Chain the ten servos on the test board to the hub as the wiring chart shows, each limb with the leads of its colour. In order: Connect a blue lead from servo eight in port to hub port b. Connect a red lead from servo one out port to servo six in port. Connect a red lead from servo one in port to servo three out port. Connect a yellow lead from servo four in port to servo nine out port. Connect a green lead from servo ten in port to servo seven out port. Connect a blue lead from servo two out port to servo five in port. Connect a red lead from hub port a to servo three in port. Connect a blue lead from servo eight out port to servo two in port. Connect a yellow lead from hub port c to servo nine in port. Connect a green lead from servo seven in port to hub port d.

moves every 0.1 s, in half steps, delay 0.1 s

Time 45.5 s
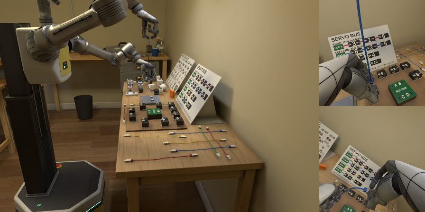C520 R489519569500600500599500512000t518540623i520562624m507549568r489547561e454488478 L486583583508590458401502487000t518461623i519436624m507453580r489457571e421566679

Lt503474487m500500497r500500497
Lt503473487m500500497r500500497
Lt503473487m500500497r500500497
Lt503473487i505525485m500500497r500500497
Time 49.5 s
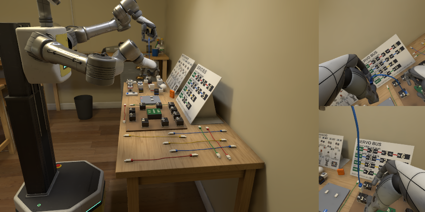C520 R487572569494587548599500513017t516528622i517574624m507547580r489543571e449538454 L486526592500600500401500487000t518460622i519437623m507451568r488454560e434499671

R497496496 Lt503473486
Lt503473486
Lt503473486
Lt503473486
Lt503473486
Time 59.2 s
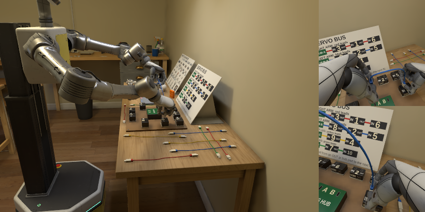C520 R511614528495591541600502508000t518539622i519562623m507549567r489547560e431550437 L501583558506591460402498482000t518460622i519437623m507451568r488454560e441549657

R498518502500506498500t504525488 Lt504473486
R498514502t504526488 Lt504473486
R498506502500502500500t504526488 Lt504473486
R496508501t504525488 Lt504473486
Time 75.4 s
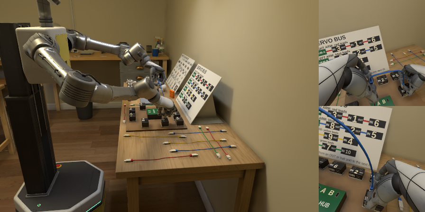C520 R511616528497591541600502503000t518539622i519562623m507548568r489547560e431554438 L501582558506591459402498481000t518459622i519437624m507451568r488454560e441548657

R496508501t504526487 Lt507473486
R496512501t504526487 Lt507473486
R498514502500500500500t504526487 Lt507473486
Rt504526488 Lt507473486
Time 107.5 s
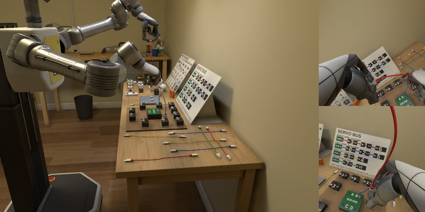C520 R492574534495591540600502508000t518540622i519563623m507548568r489545561e456539423 L490523559501600494401500488000t518461622i519437623m507452568r489454560e433497640

R503412462482494496500t503526487e498412484 L490566531472500496500t500479490
R501408478478496495500t503526487 L493578521470500496500t500480490
R501406496476496497500t503526487 L497590510468500496500t500480490
R498404512472498496500t503526487 L498598500466500496500t500480490
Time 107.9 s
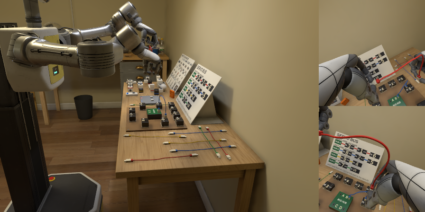C520 R493557525497595530599499512000t518540622i519563623m507549568r488547560e455522419 L488536564503597475401500487000t518461622i519437623m507452568r489454560e426511653

R495406524472500496500t503526487 L500604486464500495500t500480491
R492412527474500497500t503526487 L501600476464500495500t500480491
R492422527478500497500t503526487 L501596464466500496500t500480491
R495432526482500498500t503526487e508436560 L502588454468500496500t500480491i504518490
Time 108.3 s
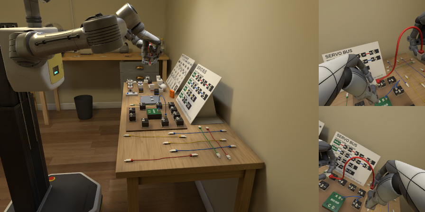C520 R493539528499599512599499513000t518540622i519563623m507549568r488547560e459505430 L489556561506588453401500488000t518461622i519438623m507452568r489454560e420533659

R495446522486500498500t502526487 L504574452472500496500t499482492i503517491
R496458516490500499500t502526487 L503558458476498497500t499484493i503515493e493582479
R496474512492500499500t502526487 L502536470484498496500t499493498i499507497
R497486506t502526487 L500518482492500497500t500501500i495500500
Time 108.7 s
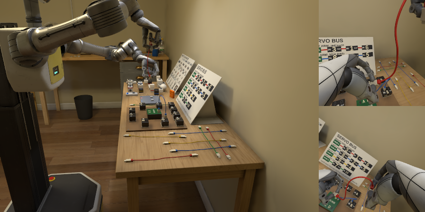C520 R492527533500600502599500513000t518540622i519563623m507549568r488547560e460494440 L490571552508577437401500487000t518460622i524438623m507452568r489454560e417553656

Rt502526487 L499506490i498500500
Rt502526487 Lt500499499
Rt502526487 L496498501504500501500
Rt502526487 L495494507510500501500t500499500i500500499
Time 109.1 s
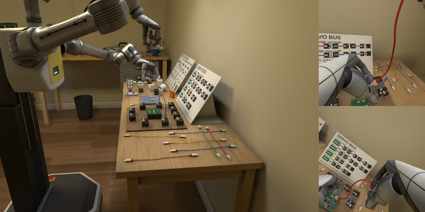C520 R492526534500600500599500513000t518540622i519563623m507549568r488547560e461493442 L490574550508575434401500488002t517463622i519436624m507452568r489454560e417557655

Rt502526487 L492490515518500502500t499503500i499496499
Rt502526487 L489486521526500503500t499508500i499492500m500501504r500501504
Rt502526487 L487486523528500504500t499510500i499491500m500501506r500501506
Rt502526487 L489486521528500504500m500500506r500501506
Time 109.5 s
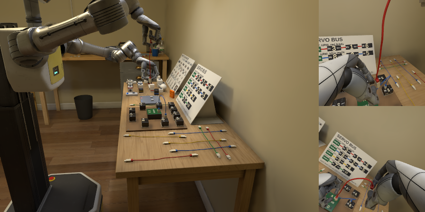C520 R492526534500600500599500513000t518540622i519563623m507549568r488547560e461493442 L489573553507582443401500488006t517465622i518433623m507452569r489454561e419551656

Rt502526487 L490490515524500503500m500500507r500501506
Rt502526487 L492492511518500502500m499500506r500501505
Rt502526487 L495494505510500501500
Rt502526487 L498496502m500500502r500501502
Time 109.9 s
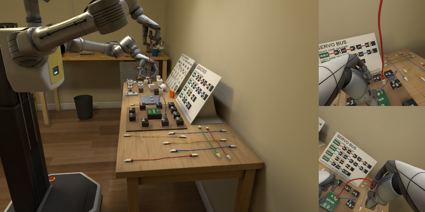C520 R492526534500600500599500513000t518540622i519563623m507549568r488547560e461493442 L487571557506590456401500487016t516472622i518427623m507453578r489456569e422543656

Rt502526487
Rt502526487
Rt502526487
Rt502526486
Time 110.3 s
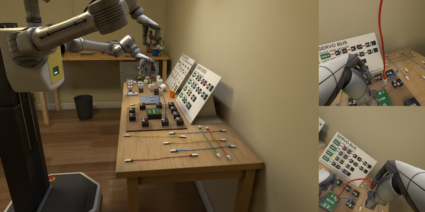C520 R492526534500600500599500513000t518540622i519563623m507549568r488547560e461493442 L487571558506591458401500487016t516472622i518427623m507453580r489457571e422542656

Rt502526486 L498498498
R496498497t502526487
Rt502526487 L500498498
R498498498t502526487
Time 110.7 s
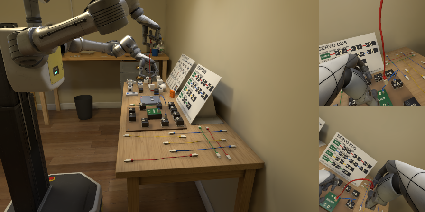C520 R492526533500600500599500513000t518540622i519563623m507549568r488547560e461493442 L487571557506591458401500487016t516472622i518427623m507453580r489457571e422542655

Rt502526487 L498498498
Rt502526487
Rt502526487
Rt502526487
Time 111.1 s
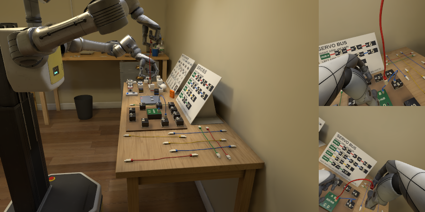C520 R492526533500600500599500513000t518540622i519563623m507549568r488547560e460493442 L487571557506591458401500487016t516472622i518427623m507453580r489457571e422542655

Rt502526487
Rt502526487
Rt502526487
Rt502526487 L498500498
Rt502526487 L499502492500498502500
Rt502526486 L502504484497496504500
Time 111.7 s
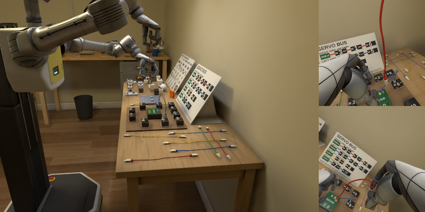C520 R492526533500600500599500513000t518540622i519563623m507549568r488547560e461493442 L488571557505591458401500487016t516472622i518427623m507453580r489457571e423543655

Rt502526486 L506506472495496505500
Rt502526487 L507508465495496507500
Rt502526487 L505508462495496505500e526508469
Rt502526487 L502508466
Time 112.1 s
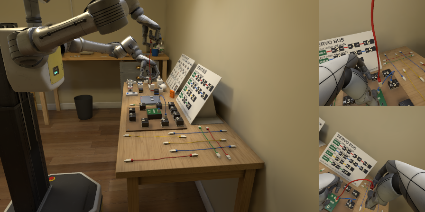C520 R492526533500600500599500513000t518540622i519563623m507549568r488547560e461493442 L489573552503589455401495484016t516472622i518427623m507453580r489457571e426544651

Rt502526487 L501506474
Rt502526486 L500502484500500500500
Rt502526486
Rt502526487
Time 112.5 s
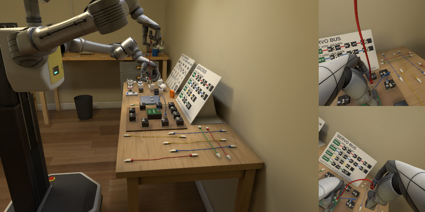C520 R492526533500600500599500513000t518540622i519563623m507549568r488547560e461493442 L490574547502589455401494484016t516472622i518427623m507453580r489457571e429546647

Rt502526487
Rt502526487
Rt502526486 L498500500500498500500
Rt502526486 L498500502498494500500
Rt502526487 L498500502498492498500
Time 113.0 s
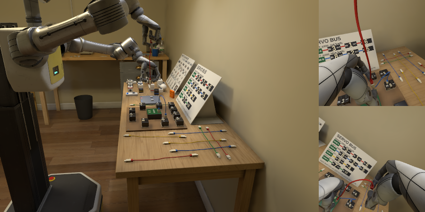C520 R492526533500600500599500513000t518540622i519563623m507549568r488547560e461493442 L490574547503589454402494483016t516472622i518427623m507453580r489457571e429546647

Rt502526487 L498498502498494498500
Rt502526486
Rt502526486
Rt502526486 L498498500t500499500i500501500
Rt502526487 Lt500496500i500504500
